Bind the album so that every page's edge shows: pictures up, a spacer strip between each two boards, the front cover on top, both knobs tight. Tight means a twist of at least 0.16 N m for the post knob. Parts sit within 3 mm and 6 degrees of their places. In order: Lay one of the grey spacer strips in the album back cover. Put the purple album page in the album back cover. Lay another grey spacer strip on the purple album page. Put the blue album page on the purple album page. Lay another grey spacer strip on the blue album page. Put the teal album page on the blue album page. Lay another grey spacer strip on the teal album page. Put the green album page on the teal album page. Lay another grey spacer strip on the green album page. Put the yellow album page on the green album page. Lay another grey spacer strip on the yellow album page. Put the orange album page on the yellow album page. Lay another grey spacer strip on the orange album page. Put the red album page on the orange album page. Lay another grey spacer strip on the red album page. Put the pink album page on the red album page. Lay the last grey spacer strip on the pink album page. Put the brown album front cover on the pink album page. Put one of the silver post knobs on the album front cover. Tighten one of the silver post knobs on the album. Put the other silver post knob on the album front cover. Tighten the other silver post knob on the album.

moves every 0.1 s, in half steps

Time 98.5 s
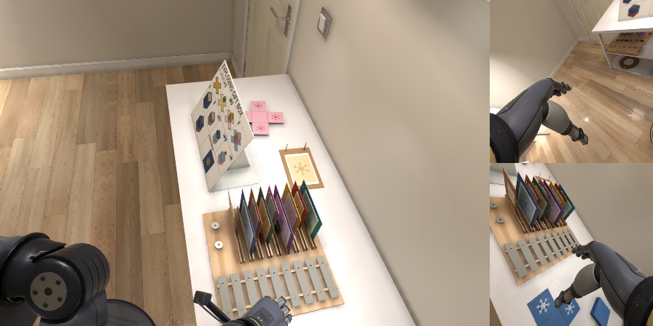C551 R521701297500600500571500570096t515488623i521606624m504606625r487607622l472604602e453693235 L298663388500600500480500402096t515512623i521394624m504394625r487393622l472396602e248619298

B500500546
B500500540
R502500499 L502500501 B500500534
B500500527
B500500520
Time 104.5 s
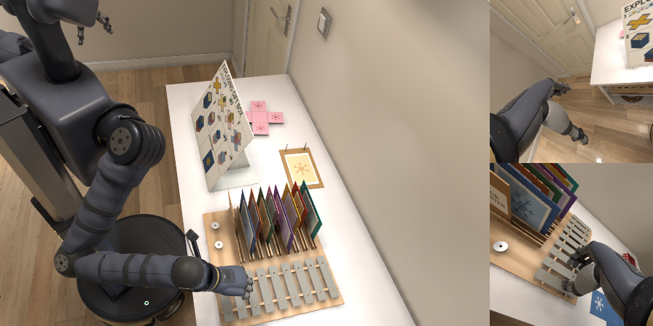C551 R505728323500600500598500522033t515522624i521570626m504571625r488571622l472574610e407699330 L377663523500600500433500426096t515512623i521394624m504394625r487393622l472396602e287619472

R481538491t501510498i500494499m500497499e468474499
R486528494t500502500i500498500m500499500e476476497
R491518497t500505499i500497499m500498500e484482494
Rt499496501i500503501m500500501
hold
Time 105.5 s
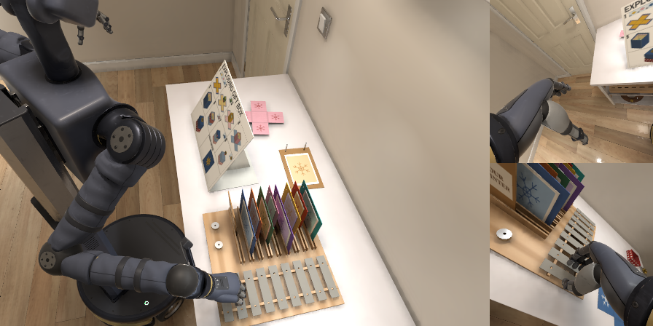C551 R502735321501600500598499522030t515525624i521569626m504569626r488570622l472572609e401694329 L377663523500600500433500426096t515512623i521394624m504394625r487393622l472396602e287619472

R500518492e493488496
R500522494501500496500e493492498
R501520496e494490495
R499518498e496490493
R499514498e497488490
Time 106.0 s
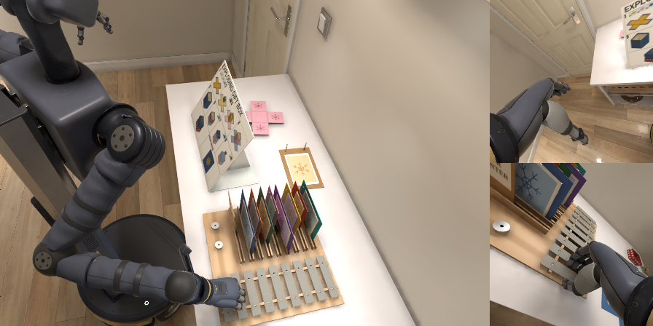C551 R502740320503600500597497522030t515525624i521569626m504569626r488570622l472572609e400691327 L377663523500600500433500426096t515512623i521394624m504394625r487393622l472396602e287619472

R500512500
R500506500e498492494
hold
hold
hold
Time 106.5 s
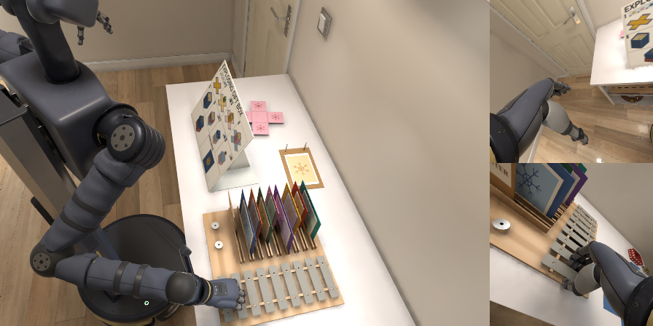C551 R502741320503600500597497522030t515525624i521569626m504569626r488570622l472572609e400689326 L377663523500600500433500426096t515512623i521394624m504394625r487393622l472396602e287619472

hold
hold
hold
R498502501e499494496
R498502499e495486491
R498502499e497482488
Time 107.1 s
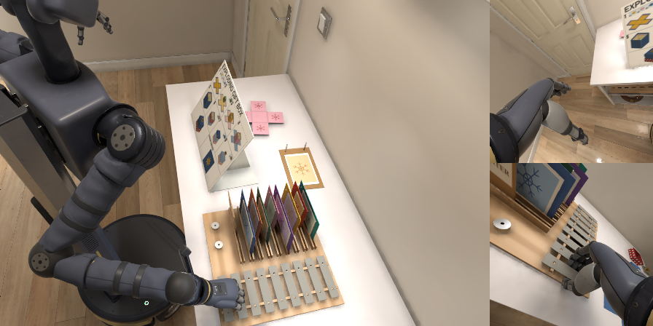C551 R501742320503600500597497522030t515525624i521569626m504569626r488570622l472572609e399688325 L377663523500600500433500426096t515512623i521394624m504394625r487393622l472396602e287619472

R498504499e497482488
hold
hold
Rm500501500
hold
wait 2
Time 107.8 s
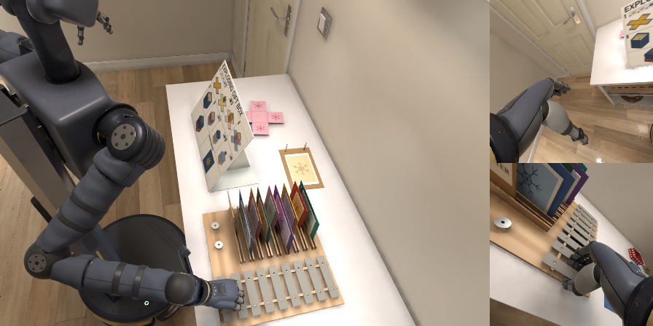C551 R501742319503600500597497522030t515525624i521569626m504569625r488570622l472572609e399686324 L377663523500600500433500426096t515512623i521394624m504394625r487393622l472396602e287619472

Rt500504500i500495500m500496500r500496500l500496500
Rt501505499i500496499m500498499r500495500l500495500
Rt502517496i500491498m500495499
Rt502522493i500488496m500494498r500494500l500494500
Rt502523492i499487496m500493498
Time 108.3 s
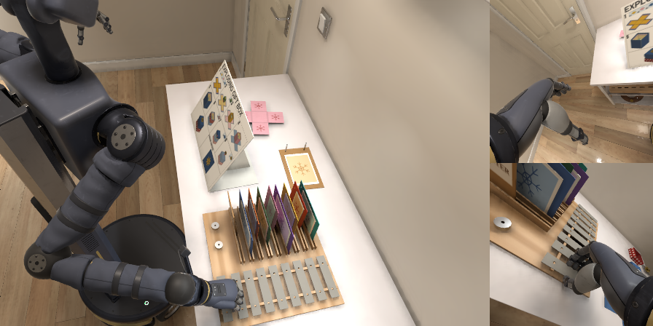C551 R501742320503600500597497522021t515530624i521566625m504566625r487564622l472565609e399686324 L377663523500600500433500426096t515512623i521394624m504394625r487393622l472396602e287619472

Rt502521493i499486496r500496499
Rt501519494i499487496r500495498
Rt501510497i500494498m500497499r500497499l500499500
Rr500499500
Rt501506499i500497500m500498500
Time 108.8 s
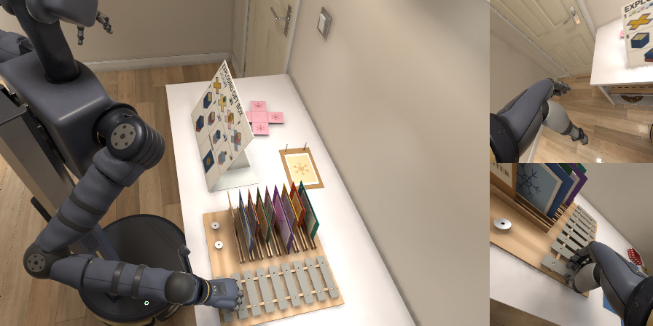C551 R501741320504600500597496522011t515536622i521561624m504564624r487560621l472562609e399685324 L377663523500600500433500426096t515512623i521394624m504394625r487393622l472396602e287619472

Rt500503499i500498500m500499500
Rt500502500i500499500
R500504500t500499500i500501500m500501500r500502500l500502500e500492494
R500500500t500493502i500505501m500503501r500507501l500506500e500482487
R502492499t500489502i500508501m500504501r500509501l500508500e501478483
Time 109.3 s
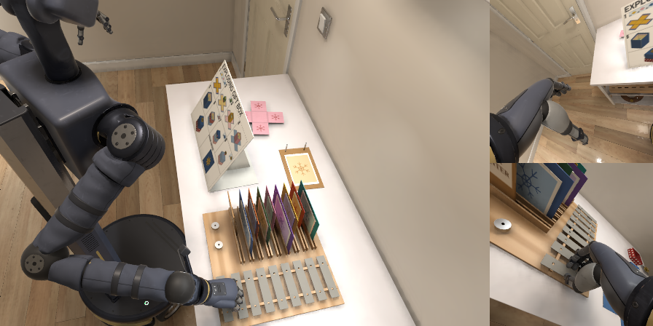C551 R501741320503600500597497522016t515534623i521563625m504566625r487564622l472566609e399684322 L377663523500600500433500426096t515512623i521394624m504394625r487393622l472396602e287619472

R502484501t500488502m500504501l501507500e501476483
R502484501
R501488502t500497500m500501500
hold
hold
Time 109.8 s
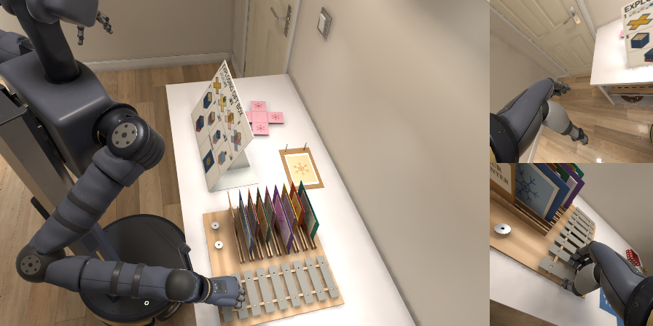C551 R502738320503600500597497522030t515524624i521569625m504569625r487569622l473571609e399680320 L377663523500600500433500426096t515512623i521394624m504394625r487393622l472396602e287619472

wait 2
Rt500496501i501505501m500502500r500499499
Rt499485502i501516502m500512502r501488493l501494498
Rt500473501i502529501m501525502r501476476l505477488
Rt500471498i502529498m502530500r502473457l507468469
Rt500478497m502525498r500485455l504477459
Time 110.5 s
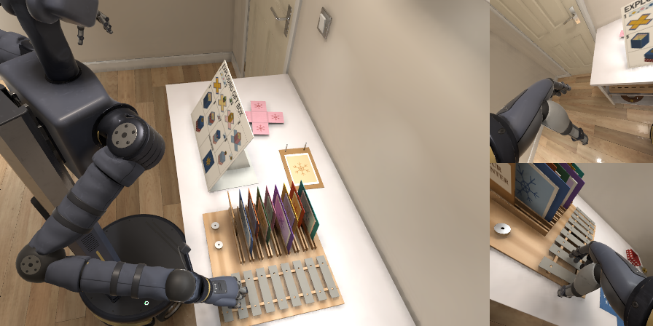C551 R501738320503600500597497522080t515500626i523597627m505592628r489544596l478547596e399680320 L377663523500600500433500426096t515512623i521394624m504394625r487393622l472396602e287619472

Rt500488497i501509497r501496474l500492467
Rr501500492l500500481
Rr501500498
Rr500501496l501500497
Rr500501496
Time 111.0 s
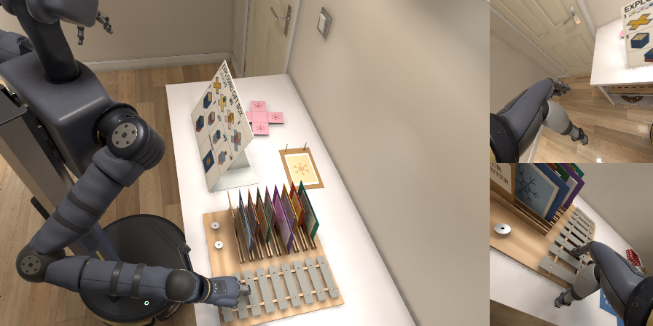C551 R501738320503600500597497522096t515488623i523603625m506606626r490540568l479539560e399680320 L377663523500600500433500426096t515512623i521394624m504394625r487393622l472396602e287619472

Rr500500498
hold
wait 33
Ri500502499
hold
hold
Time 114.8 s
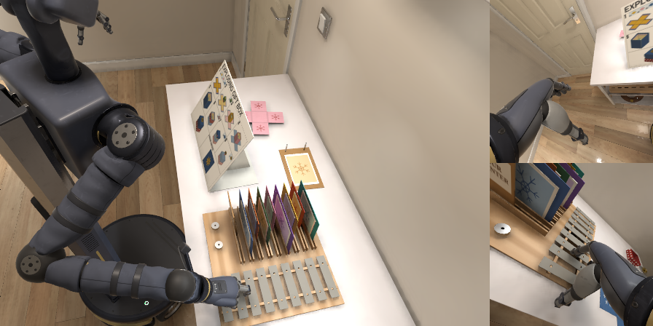C551 R501738320503600500597497522096t515488623i523602626m506606626r490540566l479539560e399680320 L377663523500600500433500426096t515512623i521394624m504394625r487393622l472396602e287619472

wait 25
Rt500511502i501497500m500495500
Rt500517502i501491500m500488500
R499500498t500516501
R499502498t500511500i500495499m500489500
Rt500511500i500493499m500488500
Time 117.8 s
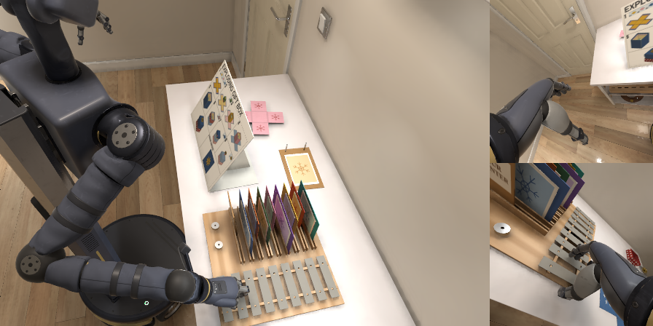C551 R501738320503600500597497522072t515506625i524592626m506593625r490540566l479539560e399680320 L377663523500600500433500426096t515512623i521394624m504394625r487393622l472396602e287619472

R499502502502498499500t500514500i500490500m500488500
R500502500t500512500i500490500m500488500
Rt500510500i500489500m500488500
R500502500t500502500i500489500m500488500
R500504500t500502500i500493500m500495500
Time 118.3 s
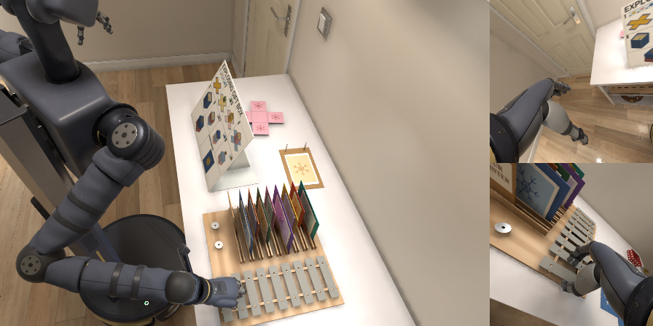C551 R501738320504600501597496523039t515521625i524576626m506574626r490540566l479539560e399680320 L377663523500600500433500426096t515512623i521394624m504394625r487393622l472396602e287619472

R500506500t500503500i500494500m500496500
R500508500500498500500t500508499i499496499m500496499r500500499l500500499
R500512500t500502500i500497500m500498500
R500514500i500499500
R502514499t500498500
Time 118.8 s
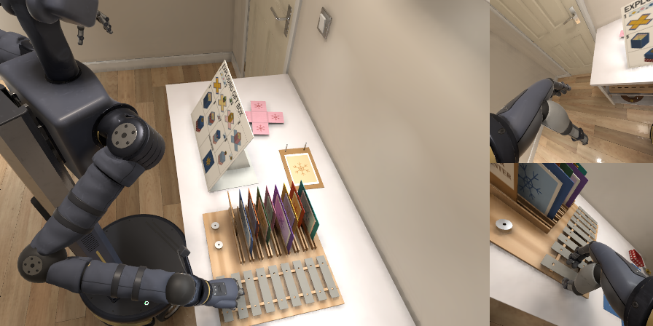C551 R501741320504600501597496524030t515525625i524570626m506569625r490540566l479539559e399681320 L377663523500600500433500426096t515512623i521394624m504394625r487393622l472396602e287619472

R499512498r500500501
hold
R500502500
Rm501501500
hold
hold
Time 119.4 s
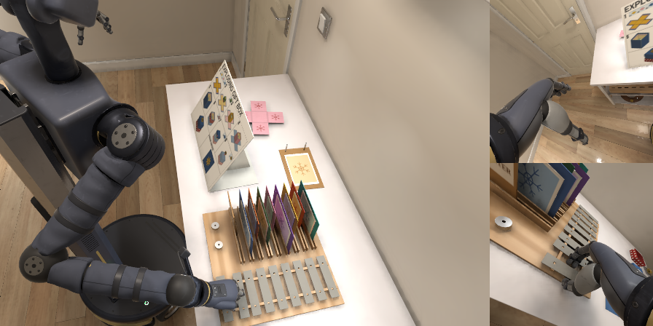C551 R501743320504600501597496524031t515524624i524570626m507570625r490540566l479539559e399682321 L377663523500600500433500426096t515512623i521394624m504394625r487393622l472396602e287619472

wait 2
Rt500504500i500495500m500496500
Rt500505500i500494500m500495500
Ri500494500m500495500
Rt500499500i500496500m500494500
Rt500503499i500497499m499498499r500500499
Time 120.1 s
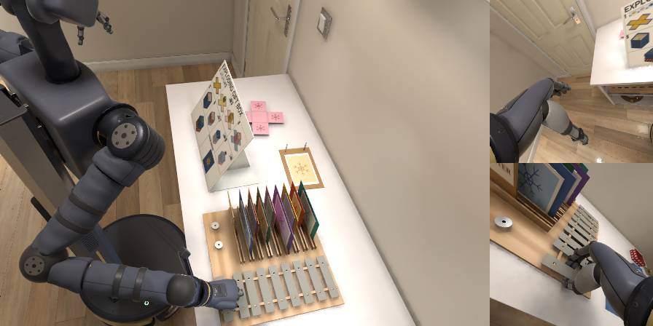C551 R501743320504600501597496524024t515526625i524565626m507565626r490540566l479539559e399682321 L377663523500600500433500426096t515512623i521394624m504394625r487393622l472396602e287619472

Rt501508498i499496498m499498498r500501498l500500499
Rt501512497r500500497l501500497
Rm500498499r500500497
Rt501509498i500496499m500497499r500500497l501501497
Ri500495499m500496499r500500497
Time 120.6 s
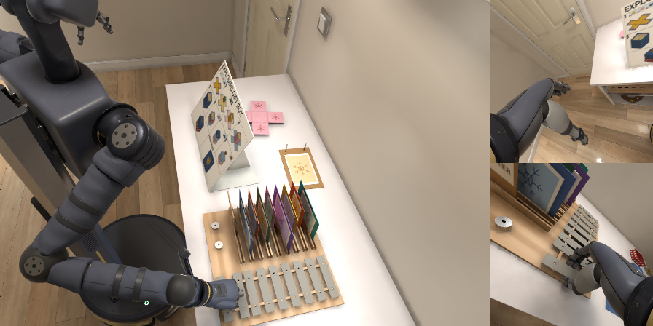C551 R501743320504600501597496524022t515528624i524565625m506566625r490540563l479539556e399682321 L377663523500600500433500426096t515512623i521394624m504394625r487393622l472396602e287619472

Rr500500497l500500498
Rr500500497l500500498
hold
Ri499495499r500501497l500501498
hold
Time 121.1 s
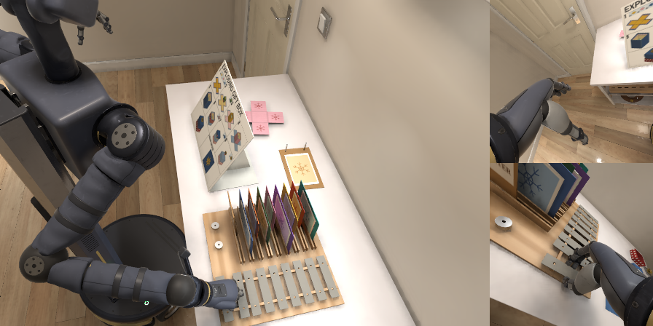C551 R501743320504600501597496524022t515528624i524565626m506565625r490541558l479540553e399682320 L377663523500600500433500426096t515512623i521394624m504394625r487393622l472396602e287619472

hold
R500494500r499501499l500501499
R500488500
R502480501e498500501
R502476501r500501499e499506504
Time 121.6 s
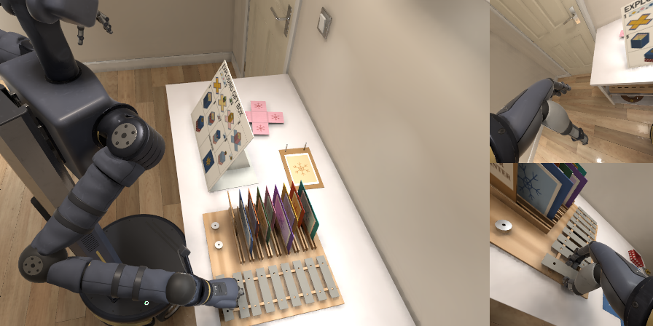C551 R502740320504600501597496524022t515528624i524565626m506565625r490542557l478542552e399682320 L377663523500600500433500426096t515512623i521394624m504394625r487393622l472396602e287619472

R507474502e503508503
R511472501e507510502
R520468503e515520500
R525464507e523528499
R528464509e530532502
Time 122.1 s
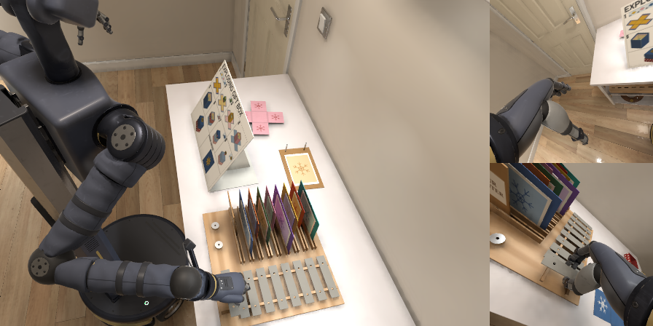C551 R506731321504600501597496524022t515528624i524565626m506565625r490542556l478542551e402686321 L377663523500600500433500426096t515512623i521394624m504394625r487393622l472396602e287619472

R525468505e530532504
R520478504e525528505
R513488502
R506494500e509510502
hold
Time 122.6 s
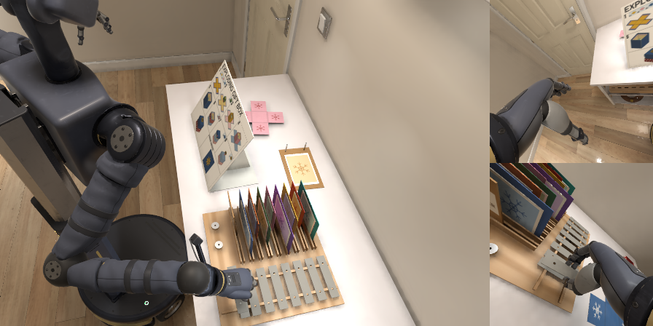C551 R510727321504600501597496524022t515528624i524565626m506565625r490542556l478542551e408692322 L377663523500600500433500426096t515512623i521394624m504394625r487393622l472396602e287619472

hold
hold
R504496501e507508502
R511492503500498500500e518516503
R525486507500494500500e535522498
R538480510498492501500
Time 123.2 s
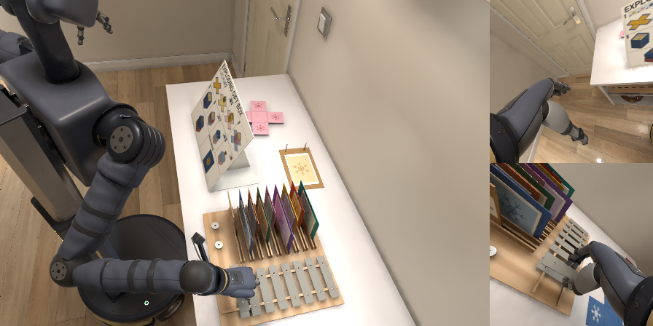C551 R512725322504600501597496526022t515528624i524564626m506565625r490542556l478542551e411695322 L377663523500600500433500426096t515512623i521394624m504394625r487393622l472396602e287619472

R554470513498490501500
R563462517500488500500e581510472
R571456521500484500500e596518480
R576452523500482500500
R578452525500482500500
